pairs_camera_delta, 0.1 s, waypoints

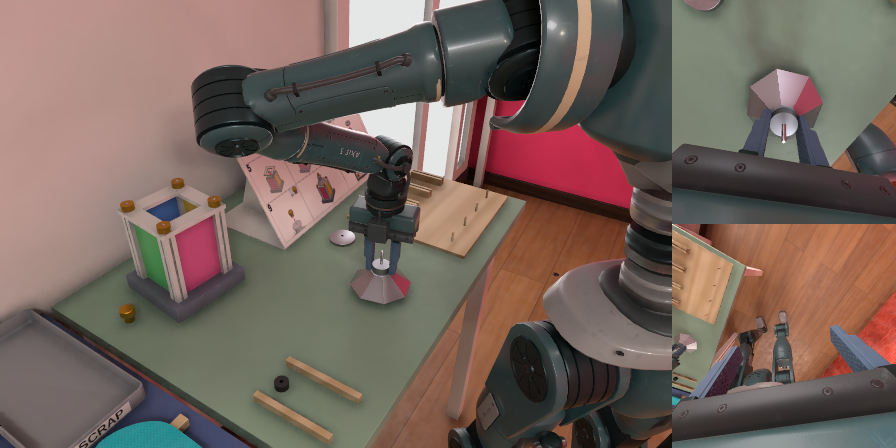R 580 -341 867, 0 83 55, 99 -8 12, 110. L 81 72 920, 0 83 55, 94 19 -29, 31. Base. Camera 614, 0 -83 -55

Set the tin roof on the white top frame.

R: position x=+0 y=+0 z=+0 | L: position x=-1 y=-4 z=-2 rotation rx=+0.1 ry=-0.3 rz=-0.2 grip=-11 | base forward=+0 left=+0 turn_left=+0.0
